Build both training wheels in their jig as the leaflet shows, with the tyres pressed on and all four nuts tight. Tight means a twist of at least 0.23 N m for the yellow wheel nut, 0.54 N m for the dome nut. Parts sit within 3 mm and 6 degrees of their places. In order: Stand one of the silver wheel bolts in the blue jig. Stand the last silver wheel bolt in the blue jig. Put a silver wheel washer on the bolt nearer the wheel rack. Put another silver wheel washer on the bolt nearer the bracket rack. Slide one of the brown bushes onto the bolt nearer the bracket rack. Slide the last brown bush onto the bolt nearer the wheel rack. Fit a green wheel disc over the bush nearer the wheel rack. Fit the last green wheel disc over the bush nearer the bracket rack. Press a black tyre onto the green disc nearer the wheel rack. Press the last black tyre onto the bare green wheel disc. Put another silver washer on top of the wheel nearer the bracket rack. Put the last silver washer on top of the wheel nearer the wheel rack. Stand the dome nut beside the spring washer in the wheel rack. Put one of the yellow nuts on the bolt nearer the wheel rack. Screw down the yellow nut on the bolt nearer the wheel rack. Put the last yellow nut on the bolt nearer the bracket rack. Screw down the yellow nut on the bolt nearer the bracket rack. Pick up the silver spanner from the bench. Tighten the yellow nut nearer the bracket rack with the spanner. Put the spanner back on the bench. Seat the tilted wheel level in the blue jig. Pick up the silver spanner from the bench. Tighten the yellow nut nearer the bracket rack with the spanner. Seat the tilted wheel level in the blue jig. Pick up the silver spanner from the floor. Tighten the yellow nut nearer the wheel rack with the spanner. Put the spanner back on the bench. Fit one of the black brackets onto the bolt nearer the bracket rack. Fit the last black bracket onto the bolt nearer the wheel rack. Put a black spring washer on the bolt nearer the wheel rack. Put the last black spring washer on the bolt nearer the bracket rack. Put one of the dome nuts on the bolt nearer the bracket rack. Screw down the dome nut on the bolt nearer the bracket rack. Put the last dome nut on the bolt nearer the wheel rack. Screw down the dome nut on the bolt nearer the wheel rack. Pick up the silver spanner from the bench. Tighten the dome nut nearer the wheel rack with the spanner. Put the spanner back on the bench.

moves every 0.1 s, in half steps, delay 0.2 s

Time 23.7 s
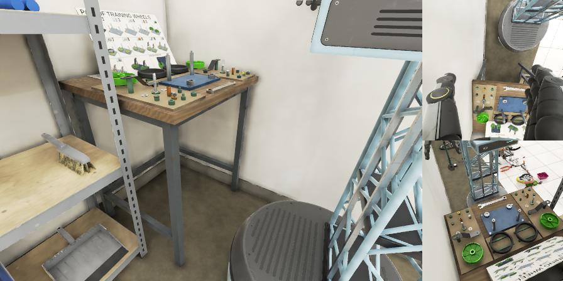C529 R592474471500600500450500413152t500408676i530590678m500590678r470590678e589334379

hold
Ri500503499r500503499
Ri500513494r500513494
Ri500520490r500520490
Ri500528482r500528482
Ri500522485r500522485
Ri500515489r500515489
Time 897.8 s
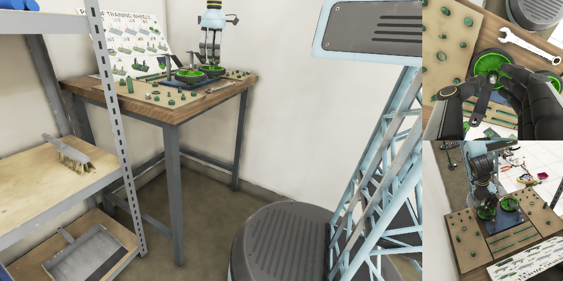C529 R504525489500600501496500400029t500473676i530525678m500525678r470524678e575371454

R500500502500438500500
R498500500500474500500
hold
Rt500502500i500498500m500498500r500498500
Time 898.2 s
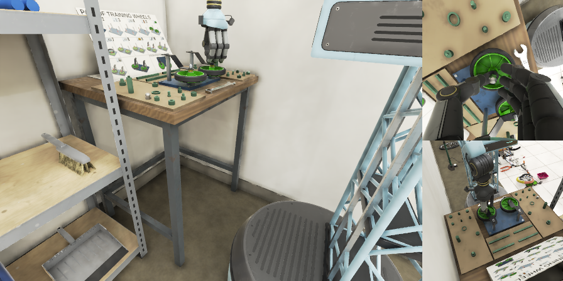C529 R504525489500600500550500413029t500473676i530525678m500525678r470524678e580374458

R502500502t500505500i500495500m500495500r500495500
R502500500t500505500m500495500
R500502500t500505500i500495500m500495500r500495500
Rt500505500i500495500m500495500r500495500
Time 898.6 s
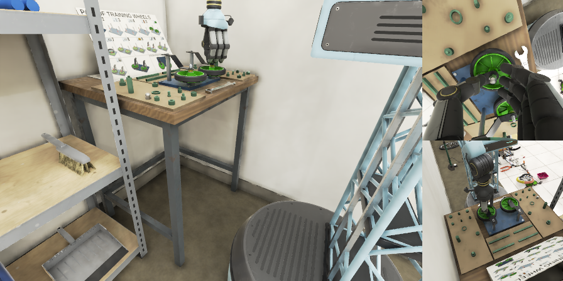C529 R504525489500600500550500414024t500475676i530522678m500522678r470522678e580374459

Rt500505500i500495500m500495500r500495500
Rt500505500i500495500m500499500r500495500
Rt500501500i500495500r500495500
Ri500495500r500495500
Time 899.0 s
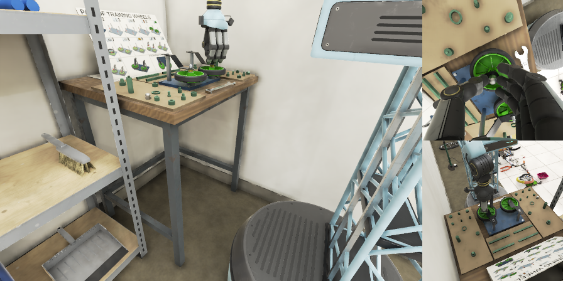C529 R504526489500600500550500413015t500480676i530516678m500518679r470516678e580375459

Rt500499500i500495500r500495500
Ri500495500r500495500
R500502498t500502500i500499500r500499500
Rt500505498i500500499m500497499r500500499
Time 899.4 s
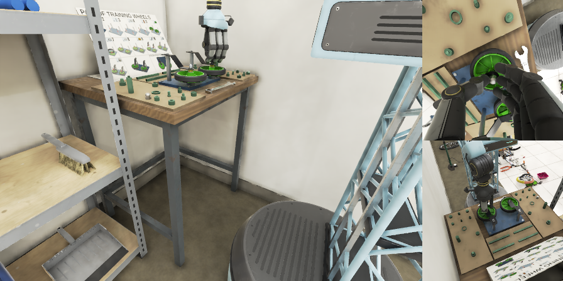C529 R504526489500600500550500413015t500480676i530511678m500519679r470511678e580375459

R500502500t500507498i500499499m500496499r500499499
R500502500500508500500
R500502500500542500500m500495498
R500500498500578500500m500494498
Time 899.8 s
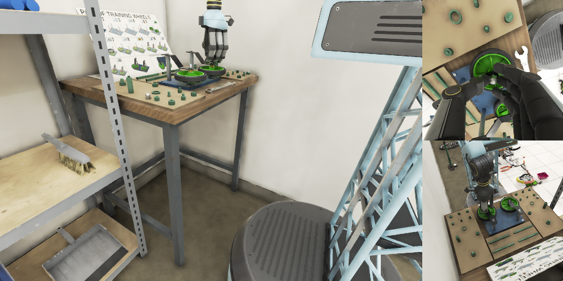C529 R504526489500600500550500413013t500482676i530509677m500519679r470509677e580375459

R498500498500600500500e462478474
R500500500500606500500
R502502502500606500500i500499500
R500502500500604500500
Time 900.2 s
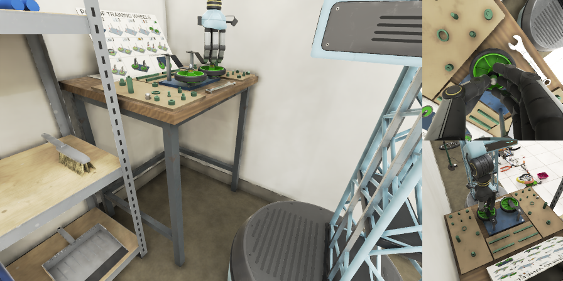C529 R504526489500600500497500400013t500483676i530508677m500519678r470508677e573370454

R498500498500604500500
R498500498500604500500
R498500500500604500500
R500500500500604500500
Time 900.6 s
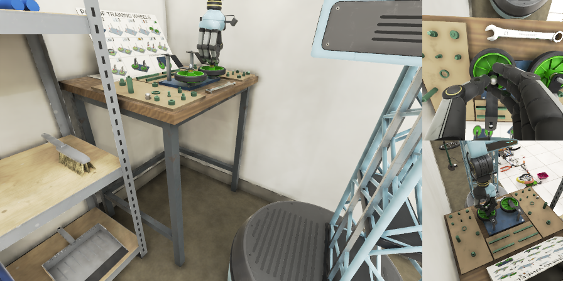C529 R504526489500600500430500428013t500483676i530508677m500519678r470508677e564367447

R500500500500604500500
R500500500500604498500
R498500500500604498500
R498500500500604500500
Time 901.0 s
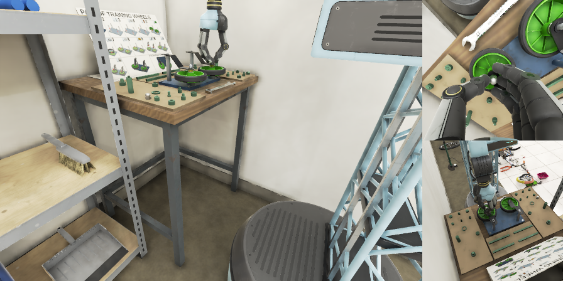C529 R504526489500600500400500494013t500483676i530508677m500519678r470508677e555364441

R500500500500604500500
R502502502500604500500
R500500502500602500500
R500500500500604500500
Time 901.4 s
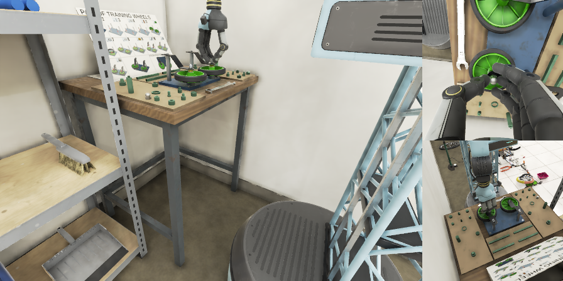C529 R504526489500600500422500563013t500483676i530508677m500519678r470508677e546364435

R500500500500604500500
R500500500500604498500
R500500500500604498500
R500500500500604500500
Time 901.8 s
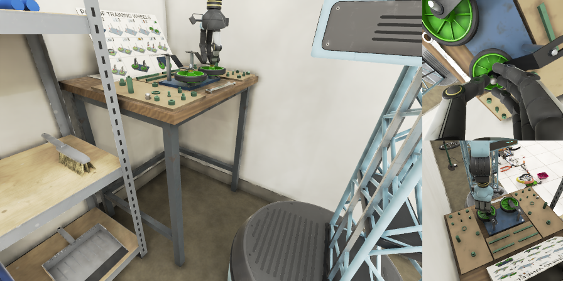C529 R504526489500600500485500599013t500483676i530508677m500519678r470508677e538364429

R502500500500604500500e464506476
R502500500500604498500
R500502500500604498500
R498500498502596500500
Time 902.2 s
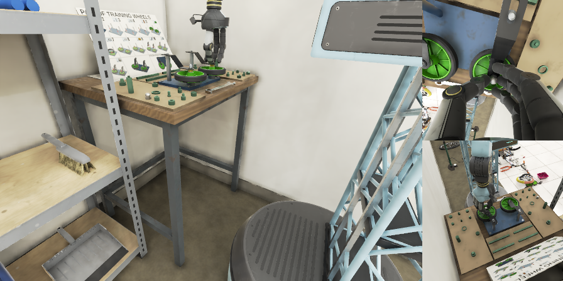C529 R505526489500600499556501583013t500483676i530508677m500519678r470508677e530365424

R500500500502562500500
R500500500500524500500
hold
hold
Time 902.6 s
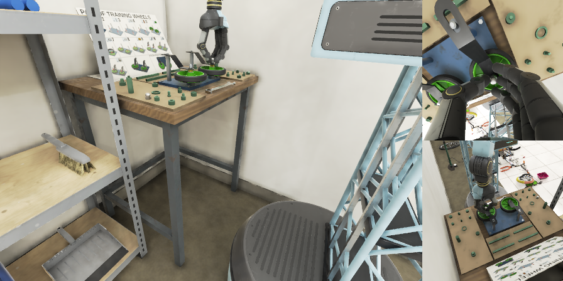C529 R504526489500600500591500542013t500483676i530508677m500519678r470508677e524366420

hold
R500500500500540500500
R500500500500582500500
R498500498500604498500
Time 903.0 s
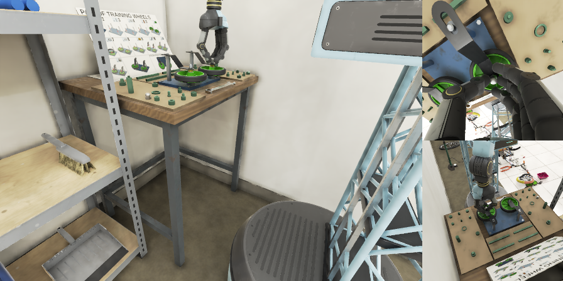C529 R504526489500600500592501540013t500483676i530507677m500519678r470508677e524367420

R500500500500606498500
R502500500500604500500
R502500500500604500500
R502500500500604500500
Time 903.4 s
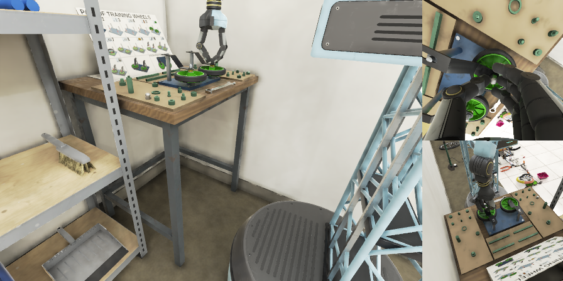C529 R504526489500600500595500469013t500483676i530507677m500519678r470508677e514370413

R498502500500598500500
R498500500500562500500
R500500500500524498500
hold
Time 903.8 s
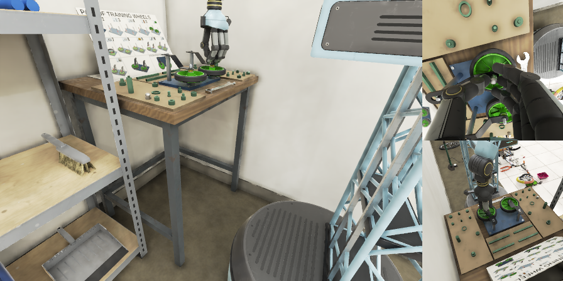C529 R504526489499600500553500415013t500483676i530507677m500519678r470508677e507375408

R500500500500500500500
hold
hold
Rt500502499m500496499
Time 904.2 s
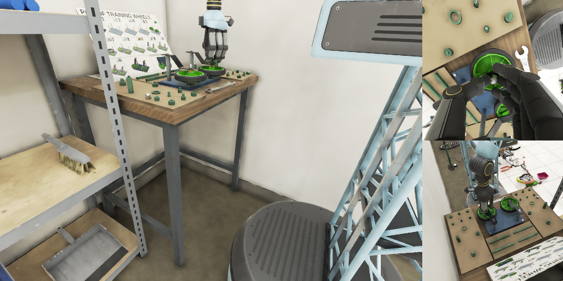C529 R504526489500600500550500413013t500483676i530507677m500519678r470508677e506375408

R500498498t500499500m500499500
Ri500501500m500501500r500501500
R500496500t500499500m500501500
Rt500499500i500502500m500502500r500502500
R500496500500494500500t500499500i500502500r500502500
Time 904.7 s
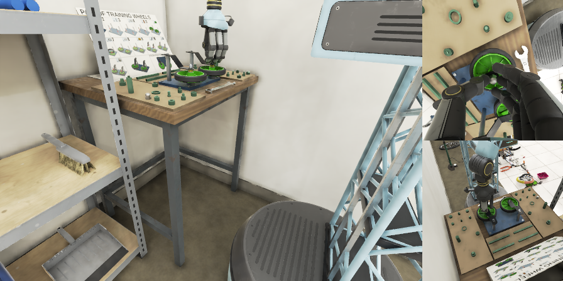C529 R504526489500600500550500413015t500481676i530508677m500520679r470509677e506375407

R500498500500458500500t500495500i500506500m500505500r500506500
R500500500500420500500t500492500i500513501m500507500r500513501
R502500500500398500500t500492500i500514501r500513501
R500500500500394500500t500495500r500510501e550474535
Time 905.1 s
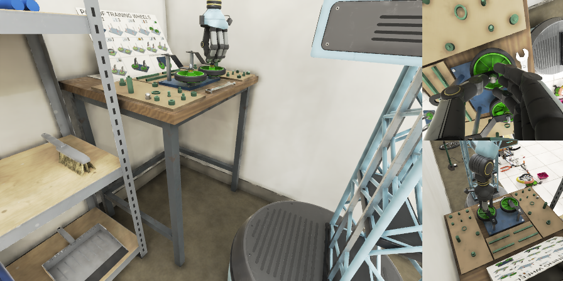C529 R504525489500600500571500430023t500478676i530514677m500524679r470514677e510372410

R498498500500392500500m500500499
R500498500500392500500m500498499
R500498500500390500500i500501500m500497500r500501500
R500500500500390500500m500498500
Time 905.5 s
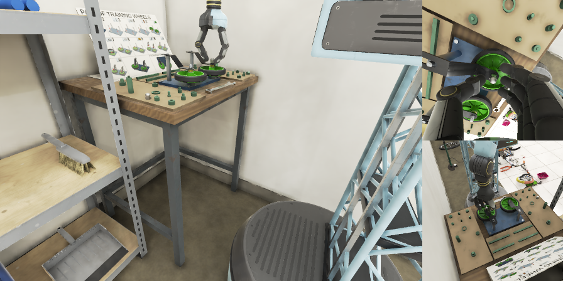C529 R504525489500600500600500499030t500473676i530524678m500527678r470524678e519368416

R500500500500390502500
R502500500498390502500
R502500500498390500500
R500498500500390500500
